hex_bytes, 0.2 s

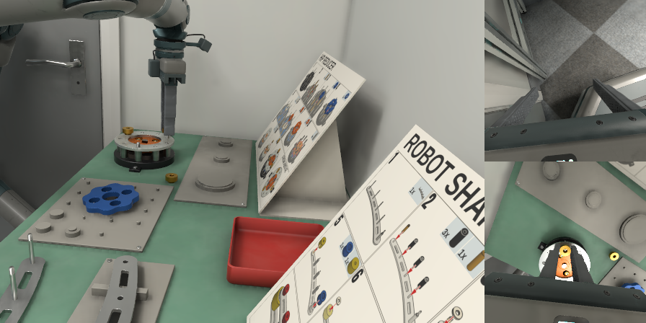R -152 296 988, 0 100 0, 35 0 -94, 25. L -389 920 1063, 44 89 -12, -25 -1 -97, 128. Camera 1218, 3 35 94, 100 -8 0

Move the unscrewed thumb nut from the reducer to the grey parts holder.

8057F97B7800800800FFF800800800800800800000
